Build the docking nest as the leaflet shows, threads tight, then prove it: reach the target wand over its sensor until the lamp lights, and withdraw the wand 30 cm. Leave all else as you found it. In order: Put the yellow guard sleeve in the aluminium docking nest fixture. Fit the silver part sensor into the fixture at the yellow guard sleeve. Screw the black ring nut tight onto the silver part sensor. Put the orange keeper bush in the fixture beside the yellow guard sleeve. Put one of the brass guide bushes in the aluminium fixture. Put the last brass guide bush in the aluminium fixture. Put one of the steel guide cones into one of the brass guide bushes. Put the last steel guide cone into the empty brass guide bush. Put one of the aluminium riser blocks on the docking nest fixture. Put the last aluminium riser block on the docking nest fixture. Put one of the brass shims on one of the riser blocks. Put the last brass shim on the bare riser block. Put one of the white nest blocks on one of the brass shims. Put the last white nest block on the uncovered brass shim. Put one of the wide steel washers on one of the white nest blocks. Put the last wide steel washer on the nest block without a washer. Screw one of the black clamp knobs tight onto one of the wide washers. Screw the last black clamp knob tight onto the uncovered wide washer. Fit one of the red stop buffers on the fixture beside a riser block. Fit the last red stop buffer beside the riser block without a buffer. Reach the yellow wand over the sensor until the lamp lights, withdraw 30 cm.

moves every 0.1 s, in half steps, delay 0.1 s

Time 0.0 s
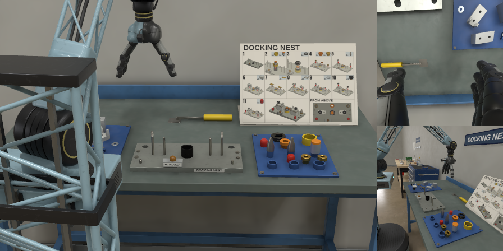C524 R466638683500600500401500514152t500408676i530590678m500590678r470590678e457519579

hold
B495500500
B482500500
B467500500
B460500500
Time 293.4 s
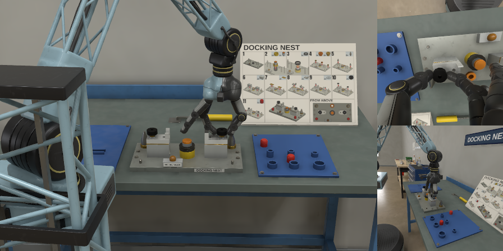C524 R528664612500600500404500526027t500473675i530611668m500524677r470609670e465517555

R501500501500602500500i500492505
R501500501500602500500i500492505r500499501
R501500501500602500500r500495503
R501500501499602499500e468508533
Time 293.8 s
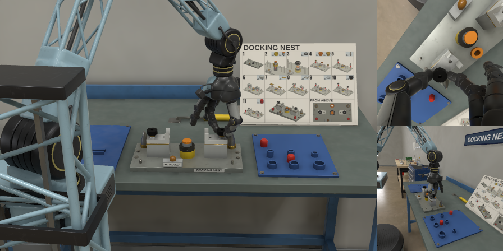C524 R528664612500600500445500583027t500473675i530601674m500524677r470608670e459518560

R501500501500602500500i500499500r500497501
R501500501500602500500r500498501
R503500500500602500500r500498501
R501500499500602500500i500498501r500496502e467514535
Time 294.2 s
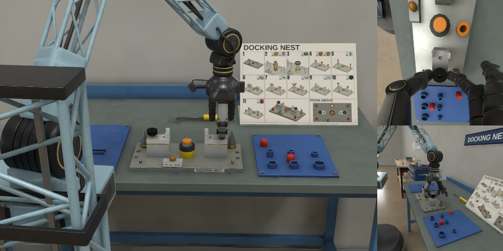C524 R528664612500600500513500599027t500473675i530598675m500524677r470603673e454520566

R501500499500602500500
R501500499499602499500
R501500499499602499500i500498501r500497501
R501500499500602500500
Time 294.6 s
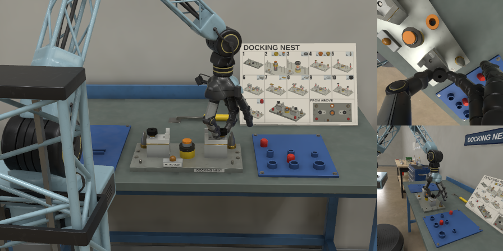C524 R529664612500600500581500559027t500473675i530596676m500524677r470599675e445523574

R501500499500602500500
R501500499500602500500i500499500r500497501e466526542
R500500497500602500500
R500500497500602500500
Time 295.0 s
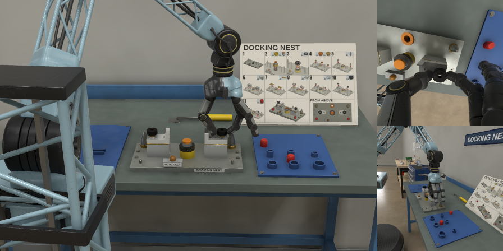C524 R529664612500600500600500500027t500473675i530595677m500523677r470596676e441526580

R500500497500602500500
R500500497500602500500e463536545
R500500497500602500500
R499500499500602500500
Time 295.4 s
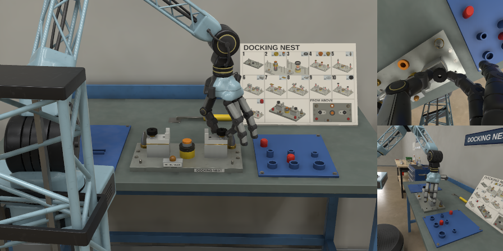C524 R529664612500600501575500434027t500473675i530594676m500523677r470594676e434532588

R499500499500602500500
R499500499500600500500e468546541
R499500499500598500500
R499500499500598500500
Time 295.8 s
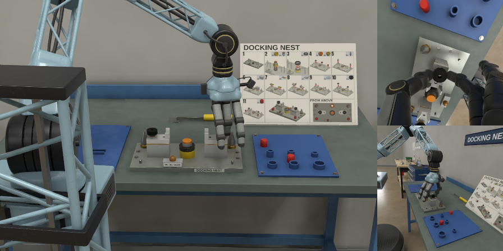C524 R528664612501600500505500400027t500473675i530594676m500523677r470594676e425543598

R499500499501596501500t500511496m500483494e477546538
R499500499500570500500t500505499m500493498
R499498499500534500500t500501500m500501500
Rt500499500
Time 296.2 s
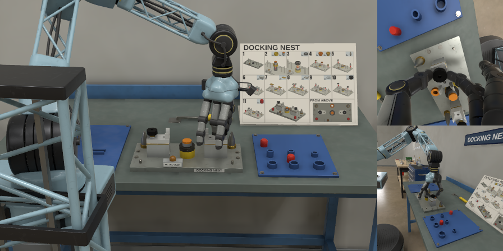C524 R528664612501600500453501412027t500473675i530594676m500523677r470594676e421549603

Rm500501500
R500500500t500500499m500501500
Rt500499500m500502500
Rt500497500m500503500
Rt500497500
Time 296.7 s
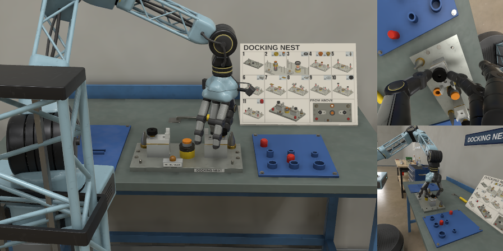C524 R528664612501600500450501414033t500470676i530594676m500526678r470594676e421550604

R500500500500488500500
R500500500500454500500t500499500i500515492m500502500r500514493
R501502499500422500500i500517491r500520489
R501500499500404500500i500517490r500522486
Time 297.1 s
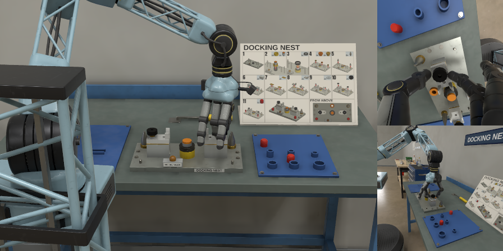C524 R528664612501600500468501405037t500468676i530601673m500528678r470601674e422548602

R500500500500402500500i500516489m500501500r500516489e526460464
R500498500500402500500i500514489r500512491
R500500500500400500500
R501498501500398500500i500506495r500504497
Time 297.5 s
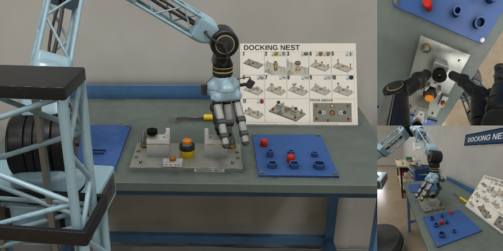C524 R528664612500600501536500407039t500468676i530620660m500530678r470622659e428539595

R501498501500398500500
R501498501500398500500e530468463
R500500500500398500500r500502498
R500500500500398500500r500502498
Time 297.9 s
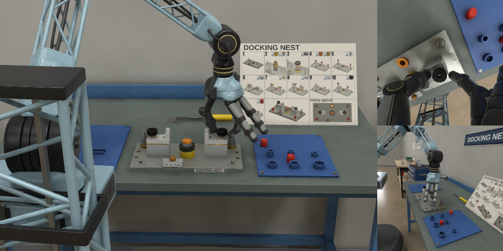C524 R529664612500600500589500454038t500468676i530625657m500530678r470623659e435531587

R500500500500398500500
R500498500500398500500
R499500501500398500500r500503497e530478463
R499498501500398500500
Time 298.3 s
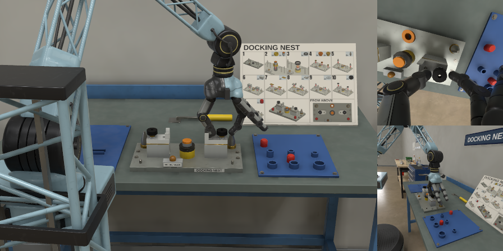C524 R529664612500600500597500524038t500468676i530625657m500530678r470623659e442526578

R500500500500398500500
R500500500500398500500
R500500500500398500500e529484470
R500498500500398500500
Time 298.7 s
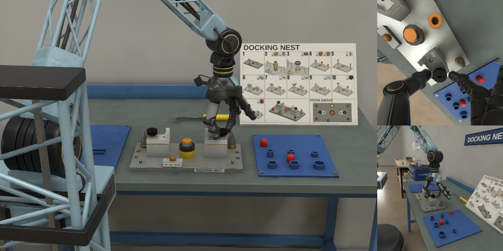C524 R529664612500600500550500587038t500468676i530625657m500530678r470623659e450521570

R500498500500398500500
R499500499500398500500
R499500499500398500500
R497500500500398500500e525494474
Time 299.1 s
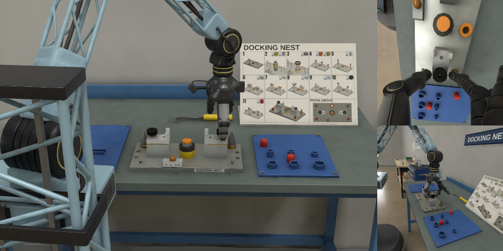C524 R528664612501600500489500599038t500468676i530625657m500530678r470623659e455519565

R500498500499398501500
R500500500499398501500
R500500500500398500500
R500500497501398501500
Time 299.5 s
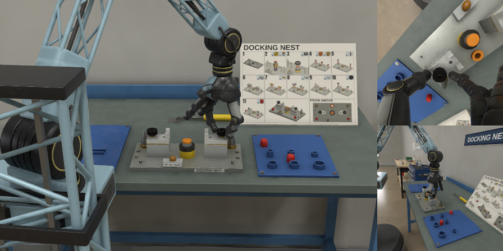C524 R528664612500600499426501567038t500468676i530625657m500530678r470623659e460518560

R499500499501398501500
R499502499500398500500m500503501e523498477
R500500500500398500500
R500498500500398500500
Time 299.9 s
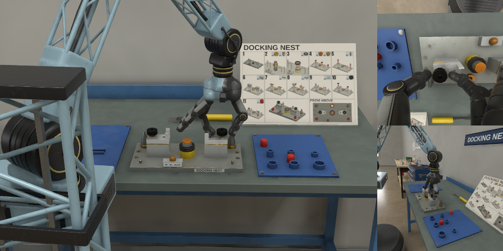C524 R528664612500600500400500501038t500468676i530625657m500530678r470623659e466517554

R501498499500400500500t500501500m500499500r500502498
R500500497500430500500t500504500m500496500
R499502499500468500500t500508500m500496500
Rt500505500
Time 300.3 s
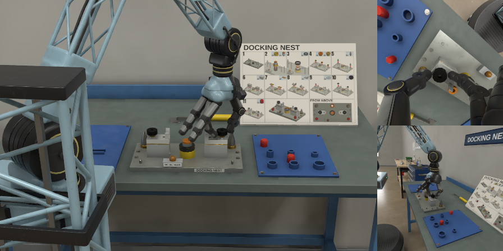C524 R528664612500600500416500446034t500470676i530625657m500527678r470622660e470517549

Rt500499500m500496500
Rt500508497i500498502m500487496r500502498
Rt500519493i500494505m500471488r500499501
Rt500531487i500493506m500458478r500495504
Rt500530487i500493506m500457477r500492506
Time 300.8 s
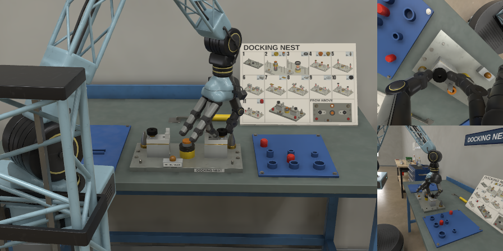C524 R528664612500600499416500446027t500473675i530621660m500523677r470620661e471517549

Rt500530487i500492506m500457477r500491506
Ri500492506r500492506
Ri500492506r500492505
Ri500492505r500492505
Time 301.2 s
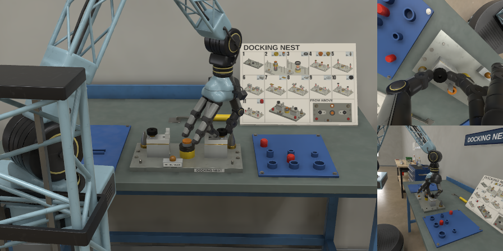C524 R529664612500600499416500446026t500474675i530613666m500523677r470611667e471517549

Rr500495503
R499498499500514500500i500497502r500495503
R499498499500552500500i500496502r500495503
R499500501500586500500i500495503r500496502e474500523
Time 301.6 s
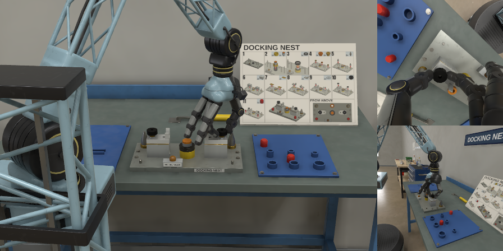C524 R529664612500600500414500448026t500474675i530606671m500523677r470604672e471517549

R499500501500600500500i500497502
R499500501500602500500i500497501r500499500
R499500501500602500500i500499500r500498501
R499500501499602499500
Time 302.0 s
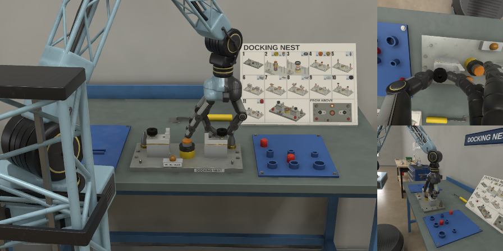C524 R528664612500600500400500510026t500474675i530602674m500523677r470600674e466517554

R499500501499602499500i500497501r500497501e468504530
R500500500500602500500
R501500501500602500500i500496502
R501500501500602500500i500496502r500498501
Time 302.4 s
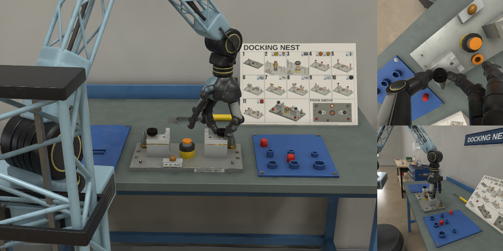C524 R528664612500600500439500579026t500474675i530598675m500523677r470597676e459518560

R501500501499602499500
R501500501499602499500e467508535
R501500501500602500500
R501500501501602499500
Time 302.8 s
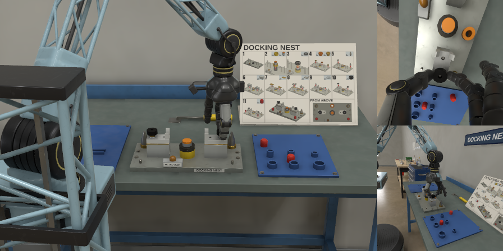C524 R528664612500600500497500600026t500474675i530595676m500523677r470595676e455519565

R503500500500602500500
R503500500499602499500
R503500500500602500500e464518538
R501500499500604500500
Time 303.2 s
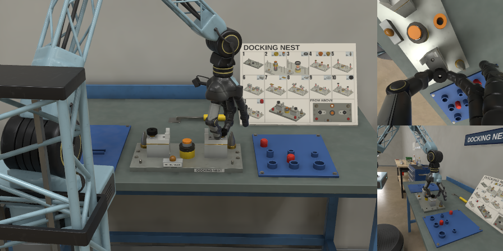C524 R528664612500600500570500571026t500474675i530595676m500523677r470595676e447523573

R501500499500604500500
R501500499500602500500
R501500499499602499500
R501500499499596501500e466528542
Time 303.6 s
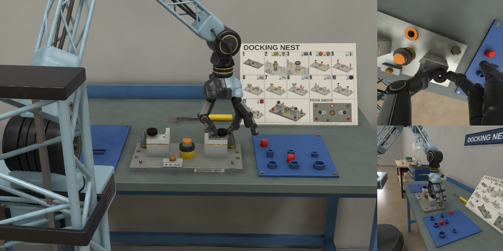C524 R528664612500600501599500516026t500474675i530595676m500523677r470595676e442525578

R501500499500578500500
R501500499500562500500
R501500499500554500500
R501500499500552500500
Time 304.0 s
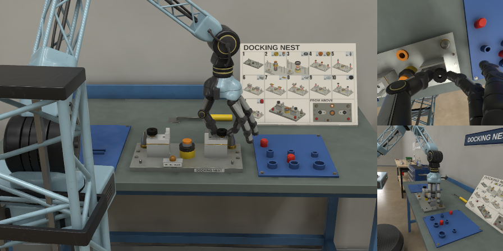C524 R529664612500600501590500456026t500474675i530595676m500523677r470595676e436531586

R500500497500552500500
R500500497500554500500
R501500499500554500500
R501500499500550500500e483522525
